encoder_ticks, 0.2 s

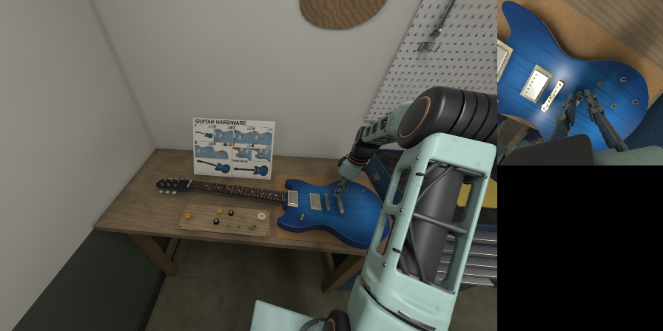R joints 14 42 5 87 -4 51 -62, 580 -101 87, 0 0 -100, 82 -57 0, 21. Torso joints 424. Base. Head 15 42. Camera 1 157 687, 72 19 -67, 26 -97 0
2203,2529,2103,3040,1998,2624,1341,21,424,0,0,2048,2219,2526

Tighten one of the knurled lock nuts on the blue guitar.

2255,2533,2179,3041,1932,2627,1079,21,424,0,0,2048,2218,2526
